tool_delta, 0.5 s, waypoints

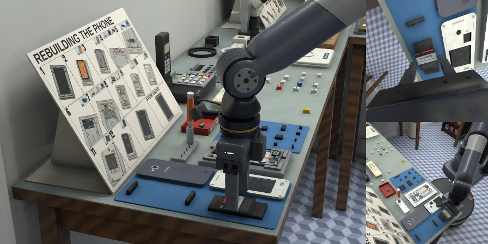R 88 505 855, 0 100 0, 35 0 94, 58. Base. Camera 537, -1 39 92, 100 2 0

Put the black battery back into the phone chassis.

R499500501500500500502 B500500500
